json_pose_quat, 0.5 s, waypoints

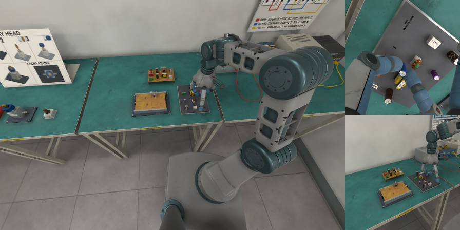R 492 47 74, 0 0 -100, 2 100 0, 9, tips 0 -13 157, 107 0 151, 0 15 157, -107 0 151. Camera 7 168 649, 50 4 -86, 7 -100 0
{"arm": {"position": [0.492, 0.047, 0.074], "rotation": [0.001, 0.011, 1.000, 0.001], "gripper": 0.009, "thumb": [0.000, -0.013, 0.157], "index": [0.107, 0.000, 0.151], "middle": [0.000, 0.015, 0.157], "ring": [-0.107, 0.000, 0.151]}}

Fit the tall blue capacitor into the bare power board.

{"arm": {"position": [0.487, 0.144, 0.074], "rotation": [0.020, 0.302, 0.953, 0.016], "gripper": 0.000, "thumb": [0.000, -0.010, 0.155], "middle": [0.000, 0.010, 0.155], "ring": [-0.108, 0.000, 0.150]}}
